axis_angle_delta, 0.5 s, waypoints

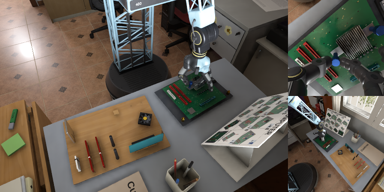R 673 -13 821, 0 0 -100, 57 82 0, 12, tips 0 -19 175, 30 95 176, 0 16 177, -30 96 176. Camera 1146 -508 1552, -55 27 -79, 45 89 -1

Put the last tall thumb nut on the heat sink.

position: -0.1 0.1 0.0; rotation: 0.00 0.00 -1.00 27.9; gripper: 0.0; thumb: 0.0 1.1 -0.4; index: 0.0 0.1 0.0; middle: 0.0 -1.5 -0.6; ring: 0.0 0.0 0.0
